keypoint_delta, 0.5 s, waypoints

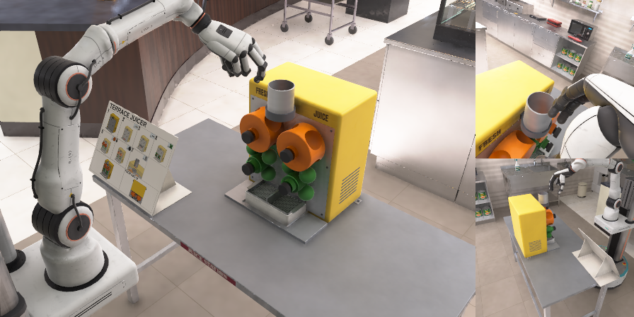R 15 599 1357, 23 94 26, 88 -9 -46, 69, tips 21 20 177, 34 110 178, 9 111 178, -14 57 94, -31 56 85. Base. Camera 1135, -1 56 83, 100 1 0

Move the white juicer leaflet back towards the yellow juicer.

R429545584481508424433520486t500519500i500483500m500483500r500501499l500500500 B500500500
